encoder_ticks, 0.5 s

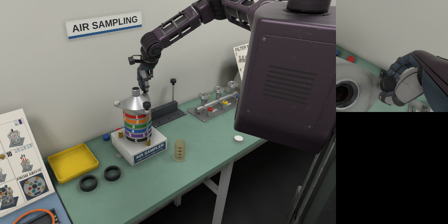R joints 97 47 -125 93 63 -60 97, 540 -270 1028, -15 10 -98, 78 -61 -18, 33, tips 12 16 105, 20 62 105, 5 61 105, -9 34 51, -18 34 46. Torso joints 826. Base. Camera 47 478 1487, 39 -75 -54, -88 -47 1
3152,2584,629,3107,2763,1360,3150,33,12,16,105,20,62,105,5,61,105,-9,34,51,-18,34,46,826,0,0,2048

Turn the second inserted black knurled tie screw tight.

3137,2661,651,3042,3057,1642,2182,33,12,15,105,19,62,105,5,62,105,-9,34,54,-17,33,49,826,0,0,2048
